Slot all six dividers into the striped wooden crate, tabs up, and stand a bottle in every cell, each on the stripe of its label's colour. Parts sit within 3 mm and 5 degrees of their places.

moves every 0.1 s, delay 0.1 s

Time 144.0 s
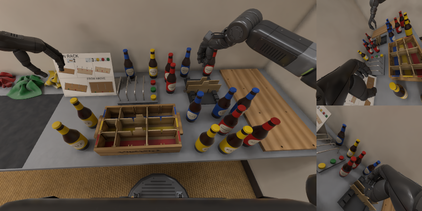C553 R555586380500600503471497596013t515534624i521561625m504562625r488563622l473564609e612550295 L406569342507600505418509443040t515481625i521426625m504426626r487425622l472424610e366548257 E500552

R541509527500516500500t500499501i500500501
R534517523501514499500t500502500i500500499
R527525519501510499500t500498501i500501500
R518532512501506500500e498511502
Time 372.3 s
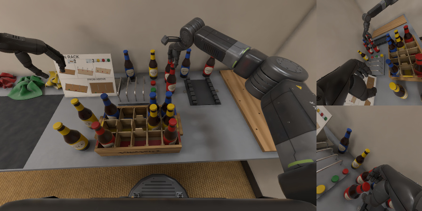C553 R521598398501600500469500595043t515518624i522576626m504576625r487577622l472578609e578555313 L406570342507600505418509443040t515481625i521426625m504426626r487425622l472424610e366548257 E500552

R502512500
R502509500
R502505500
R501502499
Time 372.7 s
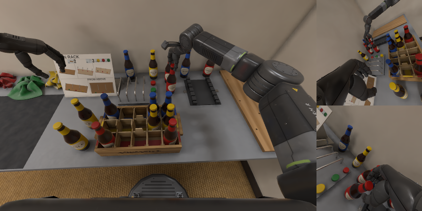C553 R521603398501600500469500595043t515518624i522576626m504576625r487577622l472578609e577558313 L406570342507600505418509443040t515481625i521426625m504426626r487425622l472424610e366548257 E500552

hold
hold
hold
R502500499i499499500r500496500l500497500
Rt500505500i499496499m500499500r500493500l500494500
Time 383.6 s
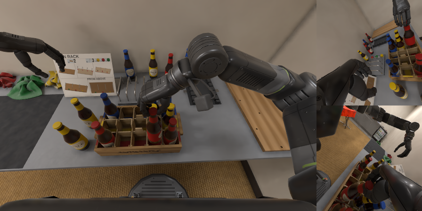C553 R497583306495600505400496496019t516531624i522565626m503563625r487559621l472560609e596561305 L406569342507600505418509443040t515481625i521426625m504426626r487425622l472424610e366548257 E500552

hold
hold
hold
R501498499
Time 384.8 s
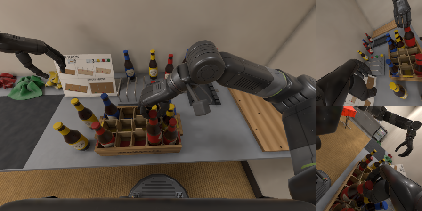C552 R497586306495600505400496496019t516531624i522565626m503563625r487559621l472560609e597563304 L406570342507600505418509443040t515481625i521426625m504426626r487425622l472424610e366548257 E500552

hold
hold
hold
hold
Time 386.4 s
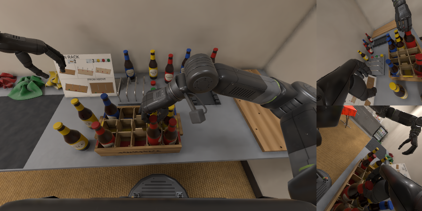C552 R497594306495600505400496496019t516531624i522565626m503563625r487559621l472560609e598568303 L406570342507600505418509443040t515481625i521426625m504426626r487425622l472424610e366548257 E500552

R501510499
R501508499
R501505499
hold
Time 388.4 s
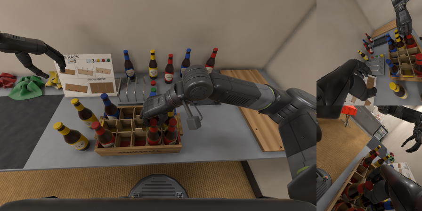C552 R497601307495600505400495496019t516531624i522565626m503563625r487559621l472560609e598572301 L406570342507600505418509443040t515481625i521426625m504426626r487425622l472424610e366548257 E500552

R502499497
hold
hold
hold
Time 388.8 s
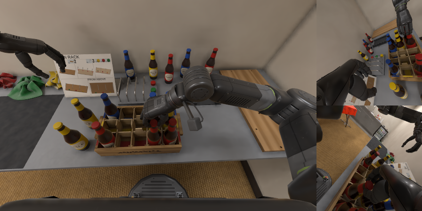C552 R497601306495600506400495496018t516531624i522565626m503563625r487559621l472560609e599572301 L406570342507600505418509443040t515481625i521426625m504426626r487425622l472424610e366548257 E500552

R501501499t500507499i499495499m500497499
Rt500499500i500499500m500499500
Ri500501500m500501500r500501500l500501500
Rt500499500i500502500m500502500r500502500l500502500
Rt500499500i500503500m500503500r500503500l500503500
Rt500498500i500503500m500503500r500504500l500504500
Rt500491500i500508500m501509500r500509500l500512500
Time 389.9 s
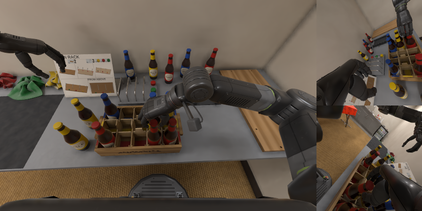C552 R497602306495600505400496496040t516520624i522574626m504575626r487571621l472576610e599572301 L406570342507600505418509443040t515481625i521426625m504426626r487425622l472424610e366548257 E500552

hold
hold
Rt499499500
hold
hold
hold
hold
hold
R501499500
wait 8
R502495499
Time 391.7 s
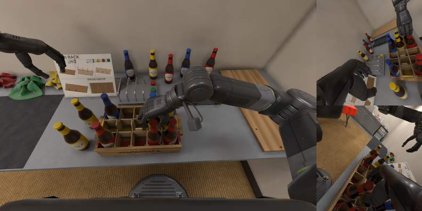C552 R497602306495600506400495496042t515518624i522575626m504575626r487575621l472578610e599572301 L406570342507600505418509443040t515481625i521426625m504426626r487425622l472424610e366548257 E500552

R502489499
R501482500
R501478500
R501476500
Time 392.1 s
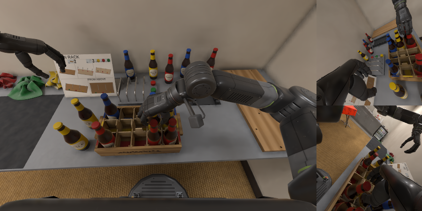C552 R497598306495600505400495496042t515518624i522575626m504575626r487575621l472578610e599570302 L406570342507600505418509443040t515481625i521426625m504426626r487425622l472424610e366548257 E500552

R502476501
R502477505500501500500
R503479509500503500500
R503483517500508500500e500486502
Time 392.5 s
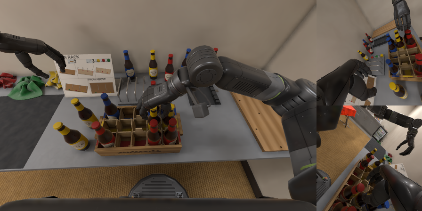C552 R497588308495600506400496497042t515518624i522575626m504575626r487575621l472578610e598565304 L406570342507600505418509443040t515481625i521426625m504426626r487425622l472424610e366548257 E500552

R505487524499513500500
R506492531499517500500
R507495535499518500500i499501500r500501500
R507497537499518500500
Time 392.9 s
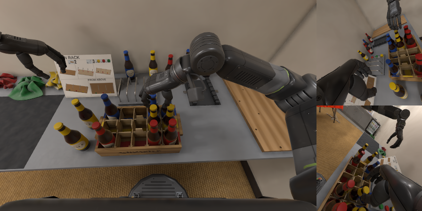C552 R499585316496600505401496512042t515518624i522575626m504575626r487575621l472578610e598562304 L406570342507600505418509443040t515481625i521426625m504426626r487425622l472424610e366549257 E500552

R507498537500517500500
R507498537500517500500
R507498537500517501500m500501500
R507498536499518501500
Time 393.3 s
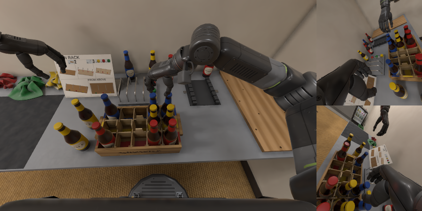C552 R501584331498600505406496535042t515518624i521576626m504575626r487576621l472578610e598560304 L406570342507600505418509443040t515481625i521426625m504426626r487425622l472424610e366549257 E500552

R507499536499518500500
R507498536500517500500
R507497537500517500500t500499500l500501500e492492505
R508497537500517500500
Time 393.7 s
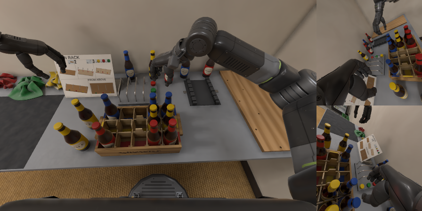C552 R504584347498600503419496559043t515518624i521576626m504576626r487576621l472578610e595560306 L406570342507600505418509443040t515481625i521426625m504426626r487425622l472424610e366549257 E500552

R507497536500517500500
R506498529500514500500
R505497520500510500500
R503498510500505500500
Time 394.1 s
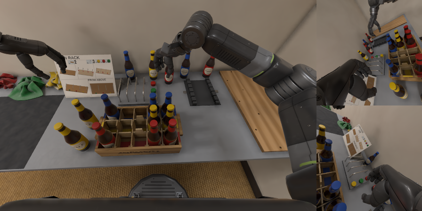C552 R506583361499600503433497574044t515517624i521576626m504576626r487576621l472579610e591557308 L406571342507600505418509443040t515481625i521426625m504426626r487425622l472424610e366549257 E500552

hold
hold
hold
B504498500
B514494500
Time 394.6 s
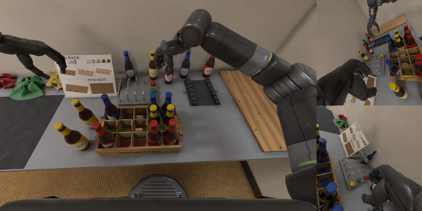C552 R506583363499600503435497576044t515517624i521576626m504576626r487576621l472579610e590557309 L406571342507600505418509443040t515481625i521426625m504426626r487425622l472424610e366549257 E500552

B528488500
B539483500
B545481500
B543481500
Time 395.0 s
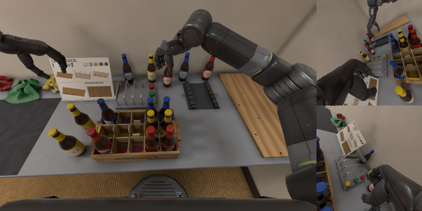C552 R507582364499600503435497576044t515517624i521576626m504576626r487576621l472579610e592557311 L407570343508600505418509443040t515481625i521426625m504426626r487425622l472424610e367549260 E500552

B533485500
R497496493501500500500 B520491500
R497494490
hold
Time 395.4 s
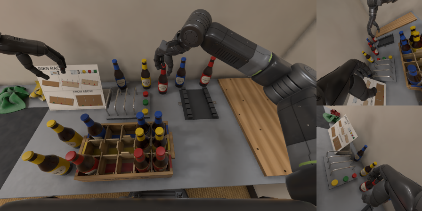C553 R505584361499600502435497576044t515517624i521576626m504576626r487576621l472579610e589557305 L406571341507600504418508443040t515481625i521426625m504426626r487425622l472424610e364548253 E500552

hold
hold
hold
hold
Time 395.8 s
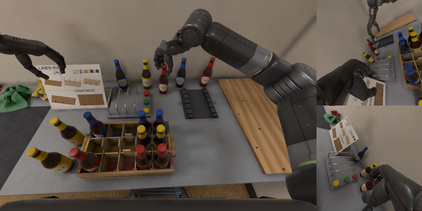C552 R506582363499600504436497576044t515517624i521576626m504576626r487576621l472579610e591557310 L406570342508600505418509443040t515481625i521426625m504426626r487425622l472424610e366549258 E500552

hold
hold
hold
hold
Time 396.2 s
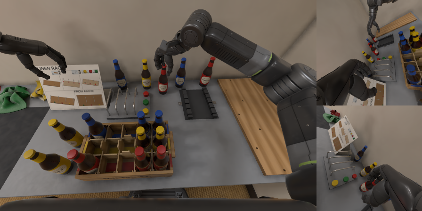C552 R506583362499600503436497576044t515517624i521576626m504576626r487576621l472579610e590557308 L406571342507600505418509443040t515481625i521426625m504426626r487425622l472424610e366549257 E500552

hold
hold
hold
hold
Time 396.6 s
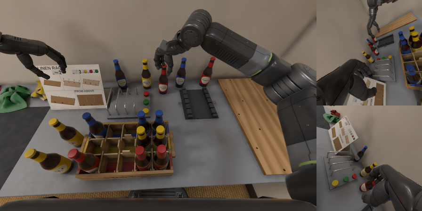C552 R506583363499600503436497576044t515517624i521576626m504576626r487576621l472579610e590557309 L406571342507600505418509443040t515481625i521426625m504426626r487425622l472424610e366549257 E500552

hold
hold
R502500509500503500500
R503501522500507500500
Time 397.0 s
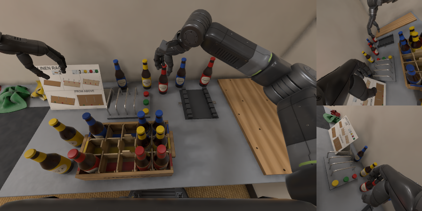C552 R506583363499600503436497576044t515517624i521576626m504576626r487576621l472579610e590557309 L406571342507600505418509443040t515481625i521426625m504426626r487425622l472424610e366549257 E500552

R503502536500511500500
R503502545500513501500
R504502549500515501500
R504503548501516500500
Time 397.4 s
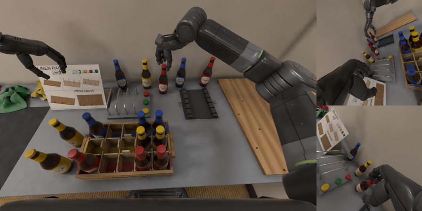C552 R507584375499600502446497584044t515517624i521576626m504576626r487576621l472579610e584556311 L406571342507600505418509443040t515481625i521426625m504426626r487425622l472424610e366549257 E500552

R504505546501516500500
R504508542501516500500
R504512531501511500500
R502516519
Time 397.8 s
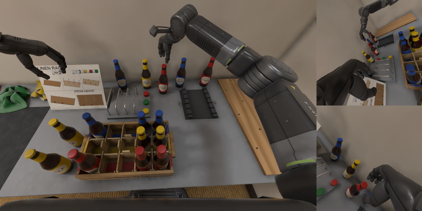C552 R508586392499600502462498593044t515517624i521576626m504576626r487576621l472579610e571555315 L406571342507600505418509443040t515481625i521426625m504426626r487425622l472424610e366549257 E500552

R502520509e494506500
R502520503
R502516500
R501511498
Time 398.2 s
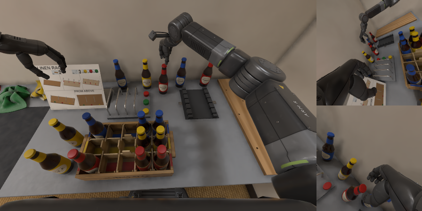C552 R509593399500600502469498595044t515517624i521576626m504576626r487576621l472579610e568557315 L406571342507600505418509443040t515481625i521426625m504426626r487425622l472424610e366549257 E500552

R500506498
hold
hold
hold
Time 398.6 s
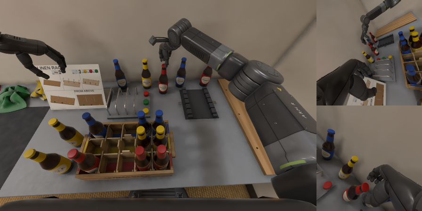C552 R508597399499600503469497595044t515517624i521576626m504576626r487576621l472579610e568559315 L406570342507600505418509443040t515481625i521426625m504426626r487425622l472424610e366549257 E500552

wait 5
R501501499
R502504499
R502508499
R502510499
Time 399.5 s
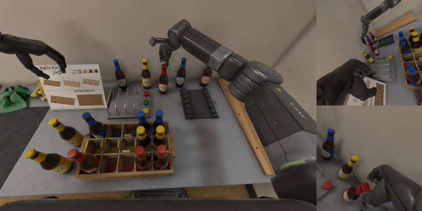C552 R509599399499600503469497595044t515517624i521576626m504576626r487576621l472579610e568559315 L406570342507600505418509443040t515481625i521426625m504426626r487425622l472424610e366549257 E500552

R501511499
R501511499
R501509499
R501506499
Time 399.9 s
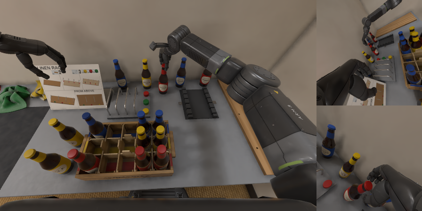C552 R509603399500600503469497595044t515517624i521576626m504576626r487576621l472579610e568562315 L406570342507600505418509443040t515481625i521426625m504426626r487425622l472424610e366549257 E500552

hold
R501500499
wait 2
Rt500501500i500499500m500499500r500497500l501496500
Rt501506499i500496499m500498499
Rt500502500i500497500m500497500r500499500l500500499
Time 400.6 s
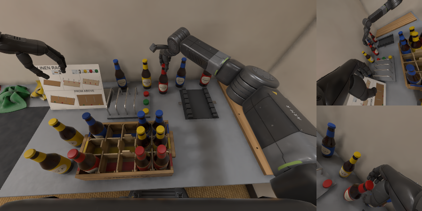C552 R509605399499600503469497595044t515517624i521576626m504576626r487576621l472579610e568562314 L406570342507600505418509443040t515481625i521426625m504426626r487425622l472424610e366549257 E500552

Rt500503500i500498500m500498500r500499500l500499500
Rt500508499i500495499m500497499l500499500
Rt500502500i500498500m500499500
Rt500505499i500496499m500498499r500493500l500493500
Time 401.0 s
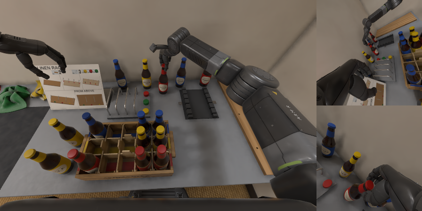C552 R509605399499600503469497595032t515524624i521570625m504573625r487573621l473575609e568562314 L406570342507600505418509443040t515481625i521426625m504426626r487425622l472424610e366549257 E500552

Rt500501501i500497501m500496501r500496500l500496500
Rr500496500l500496500
Rt500502501i501497501m500496501r500496500l500495500
Rt500504500i501497500m500494500
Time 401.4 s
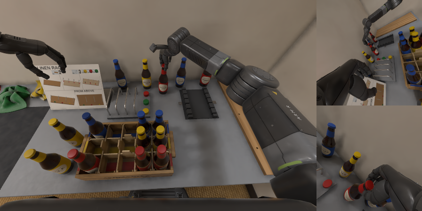C552 R509605399499600503469497595027t515526624i521568626m504569626r487568621l473570609e568562314 L406570342507600505418509443040t515481625i521426625m504426626r487425622l472424610e366549257 E500552

Rt500505500i500499500m500494500r500496500l500495500
Rt500505500m500494500r500496500l500494500
Rt500502499i500496499m500498499r500494500
Rt500508498i500492498m500497498
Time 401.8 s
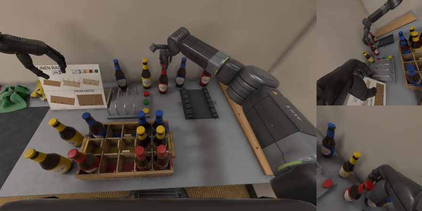C552 R509605400499600503469497595022t515529625i521567626m504565627r487563621l472563610e568562314 L406570342507600505418509443040t515481625i521426625m504426626r487425622l472424610e366549257 E500552

Rt501514495i500489497m500495497
Ri499491498
R501498498t501511497i499493498m500497499
hold
Rm500496499
R501498499
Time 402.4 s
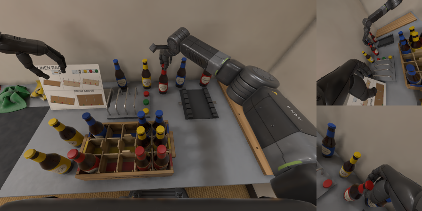C552 R509605399499600503469497595020t515530624i521565626m504565625r487559621l472561609e568563314 L406570342507600505418509443040t515481625i521426625m504426626r487425622l472424610e366549257 E500552

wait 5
R501497498
hold
hold
hold
R501494498t500510497
R501490498
R501482498t500511497i500492498
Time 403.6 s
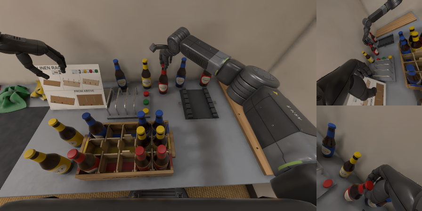C552 R509604399500600503469497595020t515530624i521565626m504565626r487559621l472561609e568562314 L406570342507600505418509443040t515481625i521426625m504426626r487425622l472424610e366549256 E500552

R501475497t500513496m501496498
R500466496t501514496i500491497m501495498
R500461496t501515495i499490497
R500458496t501516495i499489497m500494498r500499500l500499500
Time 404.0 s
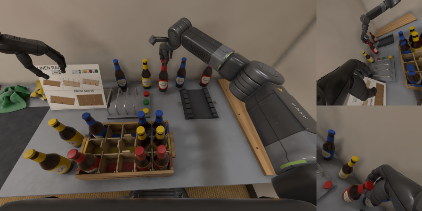C553 R508595398499600503469497595019t514530624i522564625m504564626r487559621l472561609e568559314 L406570342507600505418509443040t515481625i521426625m504426626r487425622l472424610e366549256 E500552

R500459495t502516495i499490497e497477501
R498460493
R496461490
R490464484500498500500
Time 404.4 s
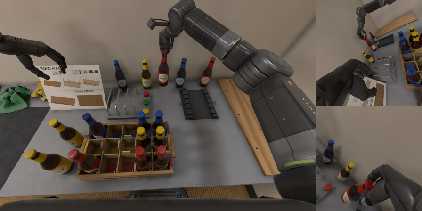C552 R508581397499600503469497595019t514530624i521564626m504564626r487558621l472560609e568551315 L406571342507600505418509443040t515481625i521426625m504426626r487425622l472424610e366549256 E500552

R485467478500496500500
R479475471500492500500
R474483466500490500500
R471491464500490500500e499498500
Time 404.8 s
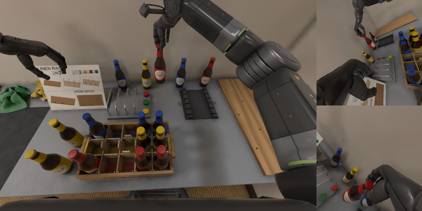C552 R501570388499600503462497593019t514530624i521564626m504564626r487558621l472560609e568547315 L406571342507600505418509443040t515481625i521426625m504426626r487425622l472424610e366549256 E500552

R470495463499490500500
R470496463499490500500
R470494462500490501500
R470496461500490501500
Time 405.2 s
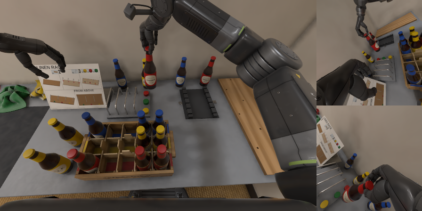C553 R488567374499600503450497587019t514530624i521564626m504564626r487558621l472560609e567545315 L406570342507600505418509443040t515481625i521426625m504426626r487425622l472424610e366548257 E500552

R470497461500490500500e489498501
R470496462500490500500
R470496463500490500500
R471498462499490500500
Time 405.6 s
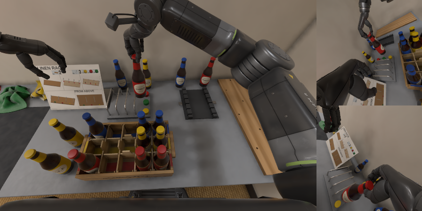C552 R476568359499600503439497579019t514530624i521564626m504564626r487558621l472560609e564546316 L406571342507600505418509443040t515481625i521426625m504426626r487425622l472424610e366549257 E500552

R473497461499490500500
R475496459500490500500
R478496459500490501500e488497500
R482496460500489501500
